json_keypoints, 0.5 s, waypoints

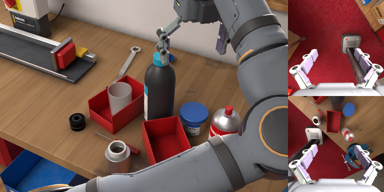R 349 -522 356, 0 0 -100, 0 -100 0, 106. L 402 336 221, 0 0 -100, 0 -100 0, 106. Camera -162 -263 765, 71 -22 -67, -30 -95 0
{"right": {"points": [348.9, -522.0, 476.1, 348.8, -458.9, 356.1, 348.8, -584.9, 356.0]}, "left": {"points": [402.1, 336.4, 341.0, 402.0, 273.4, 221.0, 402.0, 399.4, 221.0]}}

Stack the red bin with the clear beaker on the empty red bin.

{"right": {"points": [348.9, -522.0, 451.1, 348.8, -458.9, 331.1, 348.8, -584.9, 331.0]}, "left": {"points": [402.1, 336.4, 316.0, 402.0, 273.4, 196.0, 402.0, 399.4, 196.0]}}
